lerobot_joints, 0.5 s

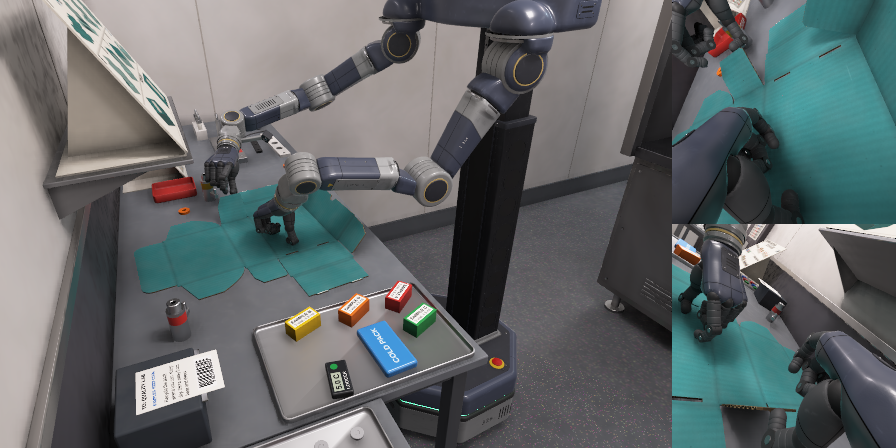R joints 40 60 -76 50 126 -53 -83, 639 -144 63, 23 43 -87, 40 77 49, 26, tips 17 19 105, 16 78 108, 6 44 74, -10 40 66, -22 39 60. L joints -14 39 10 62 27 -83 -64, 565 24 -1, 1 1 -100, -34 94 0, 30, tips 15 -16 107, 16 -79 107, 6 -44 74, -10 -40 66, -21 -39 60. Torso joints 605. Base. Camera 841 925 570, -37 -79 -50, -89 45 -4
{"right_j1.pos": 39.5, "right_j2.pos": 60.5, "right_j3.pos": -75.7, "right_j4.pos": 49.7, "right_j5.pos": 125.8, "right_j6.pos": -52.7, "right_j7.pos": -83.4, "right_grip.pos": 27, "right_thumb_x.pos": 17.2, "right_thumb_y.pos": 19.5, "right_thumb_z.pos": 105.5, "right_index_x.pos": 15.9, "right_index_y.pos": 78.0, "right_index_z.pos": 107.8, "right_middle_x.pos": 6.1, "right_middle_y.pos": 43.7, "right_middle_z.pos": 74.3, "right_ring_x.pos": -10.0, "right_ring_y.pos": 40.4, "right_ring_z.pos": 66.5, "right_little_x.pos": -21.6, "right_little_y.pos": 39.2, "right_little_z.pos": 60.0, "left_j1.pos": -14.4, "left_j2.pos": 39.5, "left_j3.pos": 9.8, "left_j4.pos": 61.7, "left_j5.pos": 26.6, "left_j6.pos": -83.3, "left_j7.pos": -63.7, "left_grip.pos": 32, "left_thumb_x.pos": 14.7, "left_thumb_y.pos": -15.7, "left_thumb_z.pos": 107.0, "left_index_x.pos": 15.8, "left_index_y.pos": -78.6, "left_index_z.pos": 107.3, "left_middle_x.pos": 6.1, "left_middle_y.pos": -43.5, "left_middle_z.pos": 74.3, "left_ring_x.pos": -9.9, "left_ring_y.pos": -40.3, "left_ring_z.pos": 66.3, "left_little_x.pos": -21.4, "left_little_y.pos": -39.2, "left_little_z.pos": 59.6, "t1.pos": 604.5, "forward.pos": 0.0, "left.pos": 0.0, "turn_left.pos": 0.0}

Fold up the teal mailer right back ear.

{"right_j1.pos": 26.0, "right_j2.pos": 72.2, "right_j3.pos": -91.7, "right_j4.pos": 50.8, "right_j5.pos": 116.2, "right_j6.pos": -43.1, "right_j7.pos": -56.7, "right_grip.pos": 32, "right_thumb_x.pos": 17.4, "right_thumb_y.pos": 14.7, "right_thumb_z.pos": 106.8, "right_index_x.pos": 15.9, "right_index_y.pos": 78.1, "right_index_z.pos": 107.7, "right_middle_x.pos": 6.1, "right_middle_y.pos": 43.8, "right_middle_z.pos": 74.3, "right_ring_x.pos": -10.0, "right_ring_y.pos": 40.4, "right_ring_z.pos": 66.5, "right_little_x.pos": -21.4, "right_little_y.pos": 39.3, "right_little_z.pos": 60.0, "left_j1.pos": -14.4, "left_j2.pos": 38.9, "left_j3.pos": 10.0, "left_j4.pos": 59.7, "left_j5.pos": 27.0, "left_j6.pos": -82.1, "left_j7.pos": -64.8, "left_grip.pos": 35, "left_thumb_x.pos": 14.7, "left_thumb_y.pos": -14.5, "left_thumb_z.pos": 108.1, "left_index_x.pos": 14.9, "left_index_y.pos": -81.8, "left_index_z.pos": 109.3, "left_middle_x.pos": 6.1, "left_middle_y.pos": -43.6, "left_middle_z.pos": 74.3, "left_ring_x.pos": -9.9, "left_ring_y.pos": -40.4, "left_ring_z.pos": 66.3, "left_little_x.pos": -20.5, "left_little_y.pos": -39.1, "left_little_z.pos": 59.5, "t1.pos": 603.0, "forward.pos": 0.0, "left.pos": 0.0, "turn_left.pos": 0.0}
